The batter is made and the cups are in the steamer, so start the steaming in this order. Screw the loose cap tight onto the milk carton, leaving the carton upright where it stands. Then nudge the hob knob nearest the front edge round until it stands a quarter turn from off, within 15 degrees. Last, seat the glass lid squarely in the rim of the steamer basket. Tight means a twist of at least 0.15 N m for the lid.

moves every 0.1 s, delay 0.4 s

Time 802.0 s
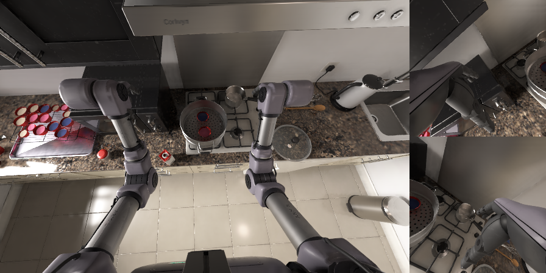C569 R560635339500600500494500600096t515488623i526605624m505606625r484606622l460602603e552640256 L428624330500600500506500400096t515512623i526395624m505394625r484394622l460398603e444635256

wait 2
Lr501511501l501502501
Lr504542494l505524507
Lr505563467l511553495
Lr504552447l512561467
Lr501524456l508540453
Lr500505478l502512464
Lr500501493l499499484
Lr500500495l500499494
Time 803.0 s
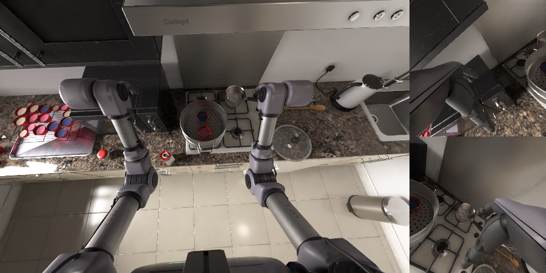C569 R560635339500600500494500600096t515488623i526605624m505606625r484606622l460602603e552640256 L428624330500600500506500400096t515512623i526395624m505394625r488436615l466423610e444635256

B496500502
B484501506
B469502511
B455502516
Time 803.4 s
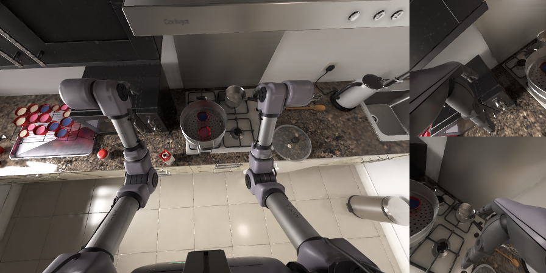C569 R560635339500600500494500600096t515488623i526605624m505606625r484606622l460602603e552640256 L428624330500600500506500400096t515512623i526395624m505394625r489461570l473463563e444635256

B446502520
B443503521
B443503521
B449502519
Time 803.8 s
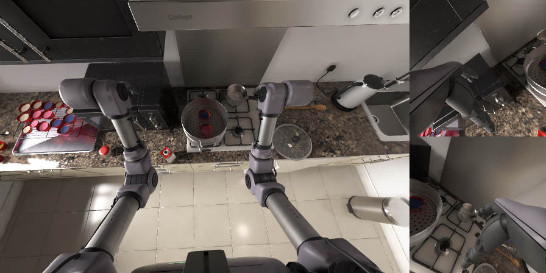C568 R558629340500600500493500600096t515488623i526605624m505606625r484606622l460602603e551634257 L426618329500600500507500400096t515512623i526395624m505394625r489460566l473463560e443630255

B459502516
B472502511
B488501504
hold
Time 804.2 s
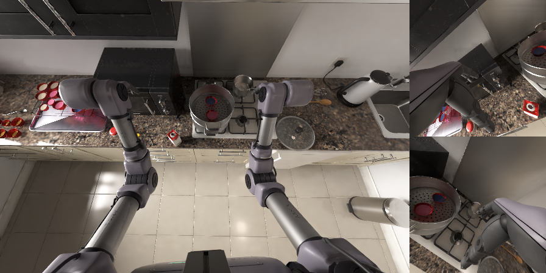C569 R560631338500600500494500600096t515488623i526605624m505606625r484606622l460602603e552635256 L428619329500600500506500400096t515512623i526395624m505394625r489460566l473463560e444631255

hold
hold
hold
hold
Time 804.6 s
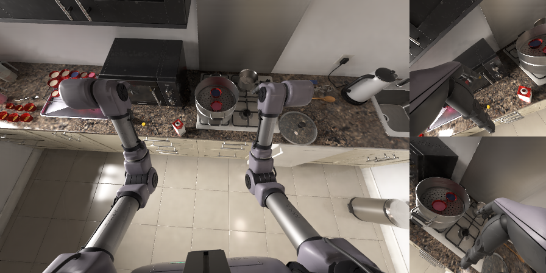C570 R559632339500600500494500600096t515488623i526605624m505606625r484606622l460602603e551636257 L426620330500600500506500400096t515512623i526395624m505394625r489460566l473463560e443632256

hold
R501500501501500500500
R503498502503501499500
R506497504505503498500
R509495506508504497500
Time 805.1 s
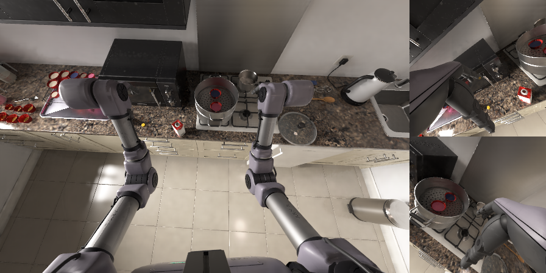C569 R563633344500600500495500600096t515488623i526605624m505606625r484606622l460602603e554638261 L430621335500600500505500400096t515512623i526395624m505394625r489460566l473463560e446633261

R513491508512505495500
R516488508515506493500
R519484508517507492500
R522478508520508490500
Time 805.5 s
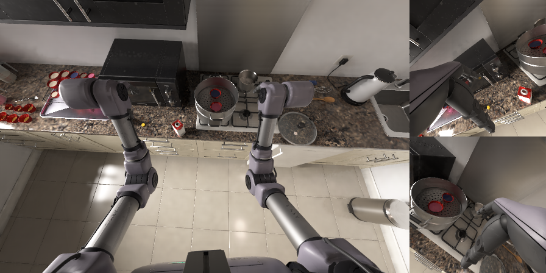C569 R564632345501600504497496600096t515488623i526605624m505606625r484606622l460602603e554638261 L430621335500600500505500400096t515512623i526395624m505394625r489460566l473463560e446633261

R523472505523508488500
R523465502525507486500
R521458498526507484500
R518452493528506482500
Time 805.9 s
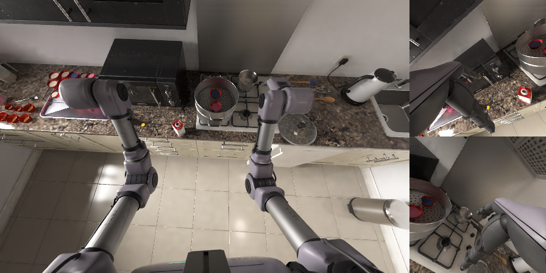C569 R571626349512596524504475597096t515488623i526605624m505606625r484606622l460602603e555641257 L430621335500600500505500400096t515512623i526395624m505394625r489460566l473463560e446633261

R512446487529505480500
R506441482529503479500
R498439478529501478500
R489439472529500476500
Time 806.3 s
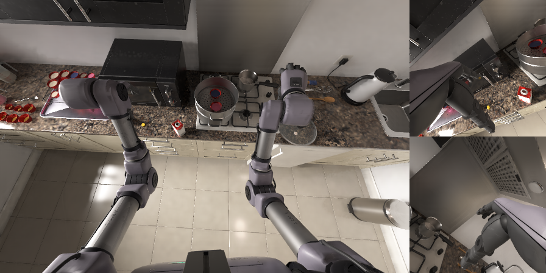C569 R581613352531581550506446584096t515488623i526605624m505606625r484606622l460602603e555644251 L430621335500600500505500400096t515512623i526395624m505394625r489460566l473463560e446633261

R479441467529498475500
R471446464527496474500
R464452462524495473500
R458460461522494473500
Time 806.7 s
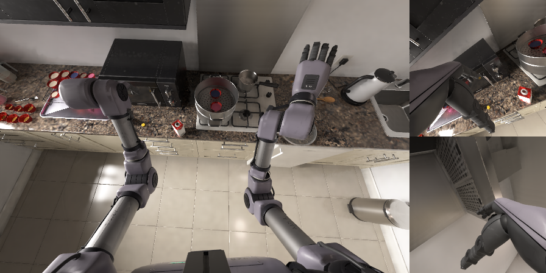C568 R586584345555535576487414550096t515488623i526605624m505606625r484606622l460602603e554647244 L430621335500600500505500400096t515512623i526395624m505394625r489460566l473463560e446633261

R453468461520493472500
R452478463517493473500
R453486466514493474500
R455493469512492475500
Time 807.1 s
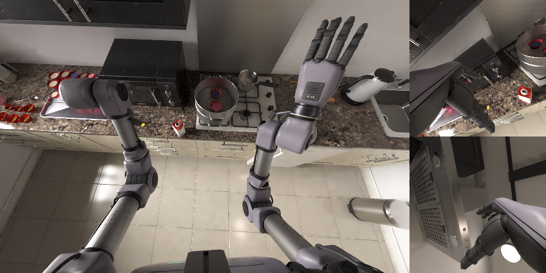C569 R574559330555483582452413514096t515488623i526606624m505606625r484606622l460602603e552649237 L430622335500600500505500400096t515512623i526395624m505394625r489460566l473463560e446633261

R459499473509493477500
R463504477507494479500
R467507480506494482500
R473508484504494485500
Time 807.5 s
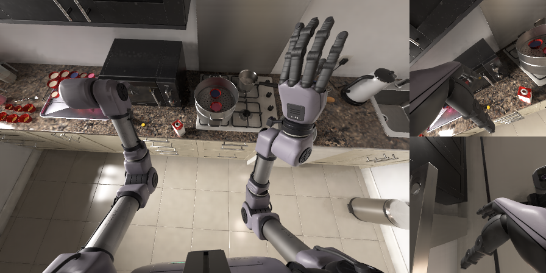C569 R552548314533445577422439489096t515488623i526606624m505606625r484606622l460602603e551651231 L430621335500600500505500400096t515512623i526395624m505394625r489460566l473463560e446633261

R479507488503496487500
R486506492502497490500
R491504495501498494500
hold
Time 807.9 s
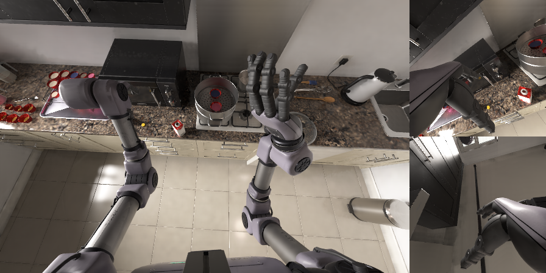C569 R535548303507430571409467477096t515488623i526606624m505606625r484606622l460602603e551652227 L430622335500600500505500400096t515512623i526395624m505394625r489460566l473463560e446633261

hold
hold
R500500500
hold
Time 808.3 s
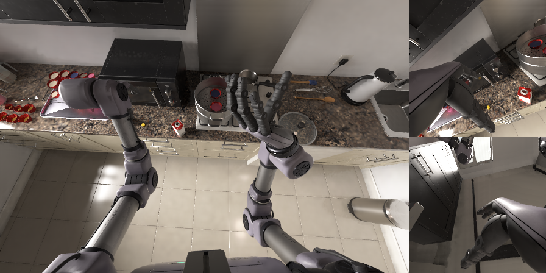C569 R528551299494428569406481472096t515488623i526606624m505606625r484606622l460602603e552652226 L430621335500600500505500400096t515512623i526395624m505394625r489460566l473463560e446633261

R498503502499499499500 L497502502500498500500
R494508506497498497500t500501500i500499500m500499500r500499500 L493505505499496500500t500499500i500501500m500501500
R489515511494496494500t500504501i500496501m500496500r500496500l501497502 L488509509499492500500t500496501i500504501m500504500
R484523515491494491500i500495501m500495500r500495500 L484512513499488499500t500493501i499507501m500508500
R479532518488491488500t500505501i500495501m500495500r500495500l501497502 L477517519499484499500t500491501i499509501m500510500
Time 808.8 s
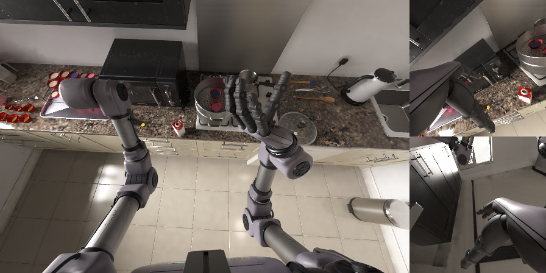C569 R527551299493428569406482472096t515488623i526606624m505606625r484606622l460602603e552652226 L430621335500600500505500400096t515512623i526395624m505394625r489460566l473463560e446633261

R475538521485489486500t500506501m500499500r500497500l501497501 L470519524499480500500t500489501i499510500m500511500
R474542522483487484500t500502500i500499500m500499500r500499500l500501500 L466522526499477500500t500489500i499510500m500511500
R474543521481487483500m500499500l500499500 L464525527499476501500t500489500i499510500m500511500
R476543520480488483500m500498500r500499500 L463526527501476501500t500489500i499510500m500511500
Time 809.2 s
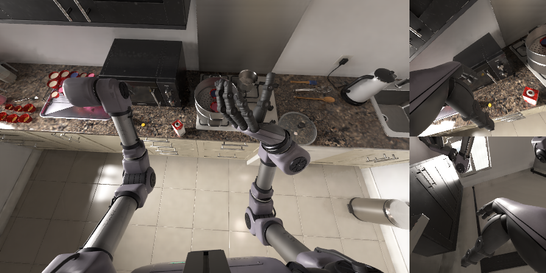C569 R522558303483435574406487468096t515491624i526602625m505603625r484603622l461600604e555652227 L426625339501600498517498401095t515509624i526399625m505398625r489460566l473463560e444633262

R479542519479489484500 L464526527502477502500t500490500i499510500m500510500
R479543519478490485500 L469523524502479502500t500494500i500501500m500502500r500500499l500500499
R477544520478493484500 L475518520502483502500t500502500i500500499m500501500
R476546521478495484500 L480513514502488502500t500501500i500502500m500502500
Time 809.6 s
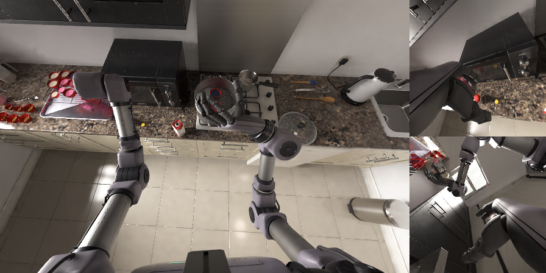C568 R510576313458461582412498453090t515495624i525599626m505601625r484600622l462596606e558651233 L411635350503600496547495412069t515495624i524412626m505411625r489460566l473463560e438629265

R475547521479497485500 L486509509502492502500t500499500i500501500m500501500
R476541517482499488500 L493506505t501484498i500506500m500507499r500500499l500500499
R478534514484501490500 L498503502501498501500t500499500i500502500m500501500r500500501l500500501
R483524509489501492500 Lt500501500i500501500r500500501l500500501
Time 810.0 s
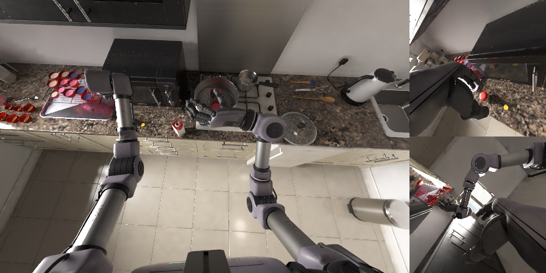C568 R500597321442499581419501442090t515494624i525599626m505599625r485599622l462593607e555648242 L398645360502600498572497431054t515487625i524418626m505418625r489460566l473463559e435623270

R488517505493501494500 L501500500500500500500t499505500i500499500
R493509502496501497500
hold
hold
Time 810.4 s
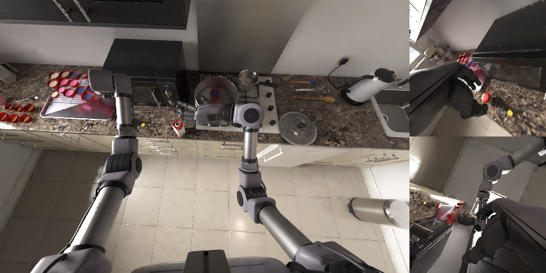C569 R490616329443532576420499440090t515494624i525599626m505599625r485599622l462593607e546645247 L394647363500600500577500436042t516479624i523422625m505423625r489460565l473463559e435621272

hold
hold
hold
R500499501 L500500501
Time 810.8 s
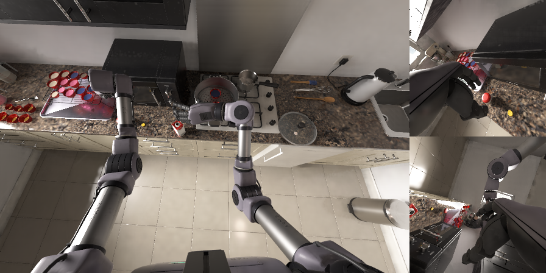C569 R486621330446540574419500441090t515494624i525599626m505599625r485599622l462593607e542643248 L394647363500600500577500436048t515484624i523421625m505421625r489460566l473463560e435621272

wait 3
R500501500
R500503500e500503500 L500503500e500503500
R500508500e500508500 L500508500e500508500
R500513499e500513500 L500513500e500513500
R500517500e500517500 L500516500e500517500
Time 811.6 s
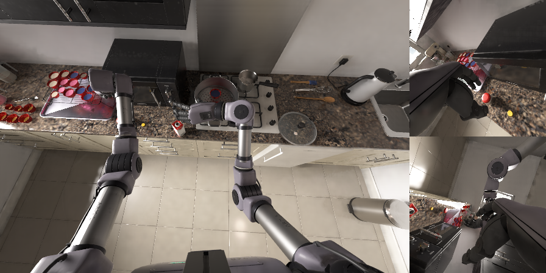C569 R486621331446540574419500441090t515494624i525599626m505599625r485599622l462593607e542643248 L394647363500600500577500436048t515484624i523421625m505421625r489460566l473463560e435621272

R500520500e501520500 L500520500e500520500
R500524500e501522499 L500525500e500522499
R500527500e501523497 L500528500e500523499
R500524500e501522499 L500524500e500522499
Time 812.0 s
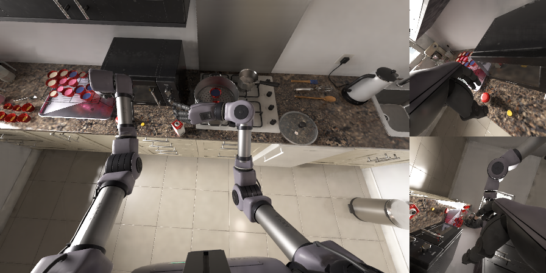C569 R485621328446540574419500442090t515494624i525599626m505599625r485599622l462593607e540643245 L393647362500600500577500436048t515484624i523421625m505421625r489460566l473463560e433620270

R500520500e500521500 L500519500e500521500
R500520500e500521501 L500519500e500521500
R500521500e500521500 L500521500e500521500
R500521500e500521500 L500522500e500521500
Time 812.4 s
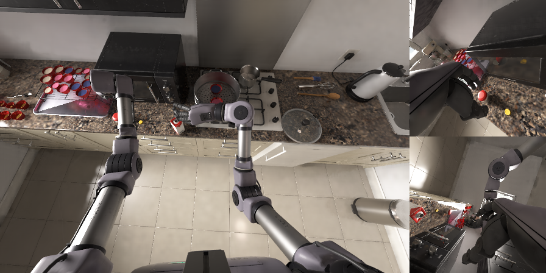C569 R485622326445540573420499440090t515494624i525599626m505599625r485599622l462593607e542643243 L393648357500600500578500437048t515484624i523421625m505421625r489460566l473463560e434620266

R500521500e500521500 L500521500e500521500
R500521500e500521500 L500521500e500521500
R500522500e500521500 L500522500e500521500
R500521500e500521500 L500521500e500521500
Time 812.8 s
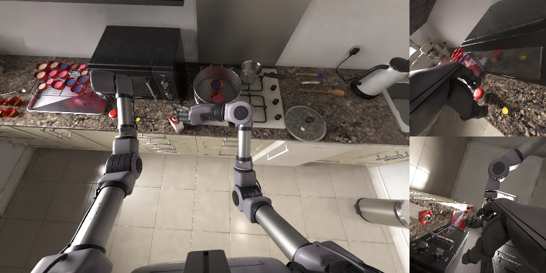C569 R487620328446540574419500441090t515494624i525599626m505599625r485599622l462593607e543642245 L395646361500600500577500436048t515484624i523421625m505421625r489460566l473463560e435619270

R500521500e500521500 L500521500e500521500
R500519500e500521501 L500519500e500521500
R500519500e500520501 L500519500e500520500
R500520500e500520500 L500520500e500520500
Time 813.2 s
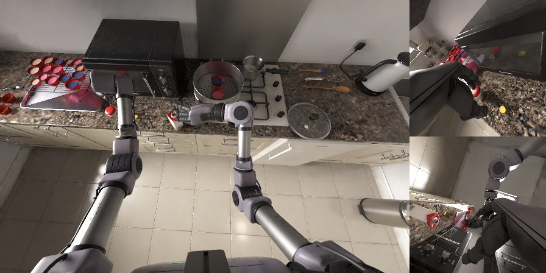C569 R484624327446540574419500441090t515494624i525599626m505599625r485599622l462593607e540645244 L392650359500600500577500436048t515484624i523421625m505421625r489460566l473463560e433623268

R500521500e500520500 L500521500e500520500
R500520499e500520500 L500520500e500520500
R500520500e500521500 L500520500e500520500
R500520500e500520501 L500520500e500520500
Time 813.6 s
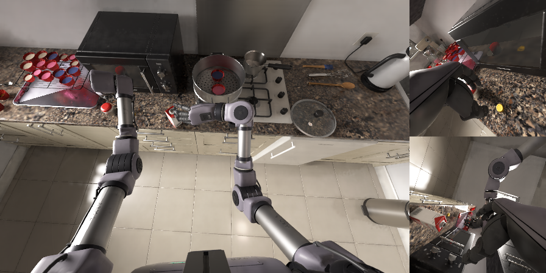C569 R483622328445540574419500441090t515494624i525599626m505599625r485599622l462593607e539643245 L390648360500600500577500437048t515484624i523421625m505421625r489460566l473463560e432621268

R500520500e500520501 L500520500e500520500
R500520500e500520500 L500520500e500520500
R500520500e500520501 L500520500e500520500
R500517500e500519502 L500516500e500519501
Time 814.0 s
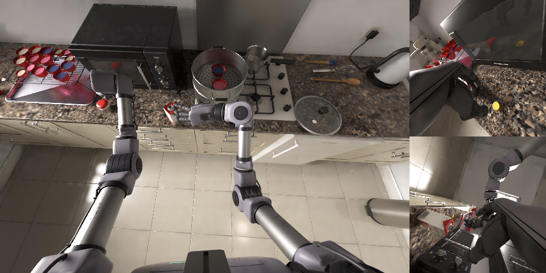C569 R483624328446540574419500441090t515494624i525599626m505599625r485599622l462593607e539645245 L391650360500600500577500437048t515484624i523421625m505421625r489460566l473463560e432623269

R500512500e500517504 L500512500e499517501
R500506500e500510503 L499506500e499510501
hold
L500500500
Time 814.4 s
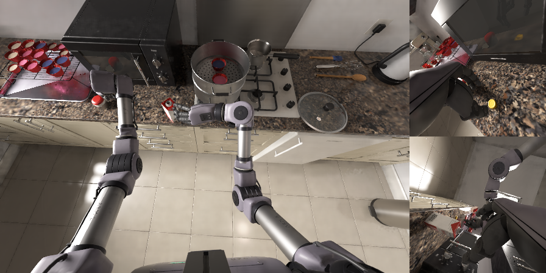C569 R483622327446540574419500441090t515494624i525599626m505599625r485599622l462593607e539644245 L391648360500600500577500437048t515484624i523421625m505421625r489460566l473463560e432621268

hold
hold
hold
L500507500
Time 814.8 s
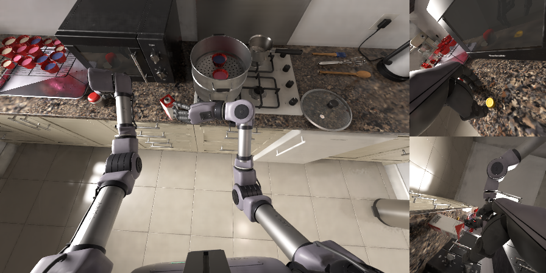C568 R481618333446540574419500441090t515494624i525599626m505599625r485599622l462593607e536641251 L388644366500600500577500436048t515484624i523421625m505421625r489460566l473463560e429618274

L500514500t500494500i500503500m500503500r500500499l500500499
L500522500t500499501i500501500m500501500r500500499l500499500
L501525500t500495500i500502500m500502500l500500499
L501524500t500501500r500500501l500500501
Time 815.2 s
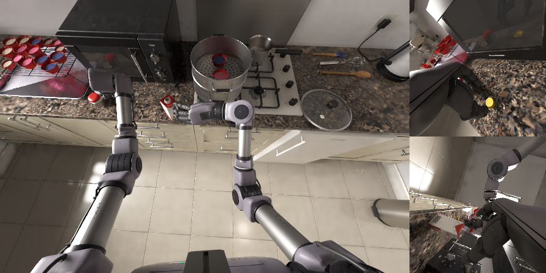C568 R481619333446540574419500441090t515494624i525599626m505599625r485599622l462593607e536641250 L388645366500600500577500436048t515484624i523421625m505421625r489460566l473463560e429619274

L500518500r500500501
L500513500
L500509500
L500506499
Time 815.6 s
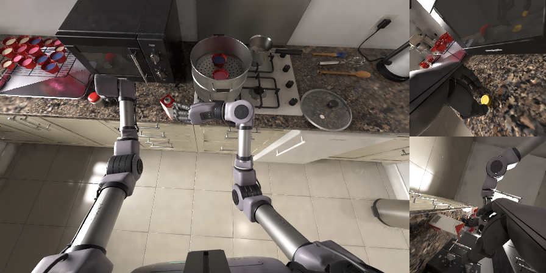C568 R481619333446540574419500441090t515494624i525599626m505599625r485599622l462593607e536641250 L389653366500600500577500436044t515482624i523423625m505423625r489460565l473462559e429620273

hold
hold
Lt500499500i500502500m500502500
Lt500496500i500505500m500505500
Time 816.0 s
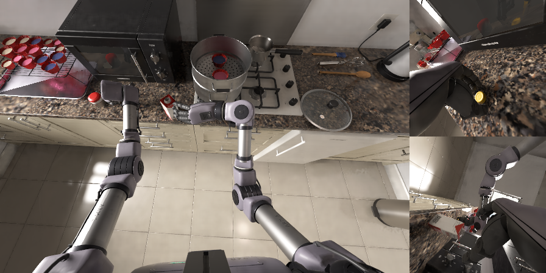C568 R481619333446540574419500441090t515494624i525599626m505599625r485599622l462593607e536641250 L389659366500600500577500436043t515482624i523424625m505424625r489460566l473462560e430622272

hold
Lt500496500i500505500m500505500
Lt500496500i500505500m500505500
Li500505500m500505500
Lt500497500i500505500m500505500
